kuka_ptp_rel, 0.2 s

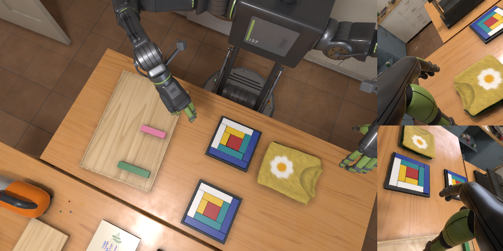R joints 101 60 -79 107 111 -72 -16, 440 -182 202, 0 0 -100, 42 91 0, 96, tips 15 -12 123, 24 105 124, 6 106 126, -10 40 66, -22 39 60. L joints 5 114 27 119 104 -74 39, 384 328 292, 0 0 -100, -100 0 0, 96, tips 15 12 123, 21 -106 124, 4 -106 125, -13 -107 122, -28 -104 102. Torso joints 370. Base. Camera 692 -32 1014, -24 -12 -96, -41 91 -1

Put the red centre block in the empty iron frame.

END
